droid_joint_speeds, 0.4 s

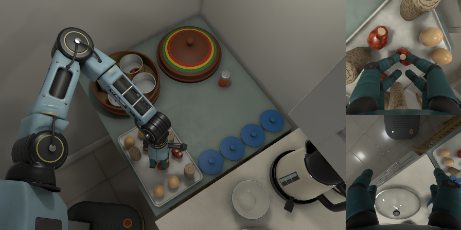R joints 72 11 -66 111 80 -115 3, 348 16 1098, 0 0 -100, 0 100 0, 112, tips 19 -66 131, 19 66 131, -19 66 131, -19 -66 131. L joints 43 94 -75 126 -98 54 -61, 321 325 902, 4 -21 -98, -6 -98 21, 9, tips 18 13 132, 19 -12 132, -19 -11 131, -19 12 131. Torso joints 780. Base. Camera 382 92 1898, -3 38 -93, 100 8 0

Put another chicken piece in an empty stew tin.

[0.00, 0.00, 0.00, 0.00, 0.00, 0.00, 0.00, 0.00, 0.000, 0.000, 0.000, 0.000, 0.000, 0.000, 0.000, 0.000, 0.000, 0.000, 0.000, 0.000, 0.02, 0.04, 0.03, 0.04, 0.04, 0.04, 0.00, 1.00, 0.000, -0.013, -0.009, 0.000, 0.019, -0.009, 0.000, 0.022, -0.009, 0.000, -0.022, -0.009, 0.000, 0.000, 0.000, 0.000]
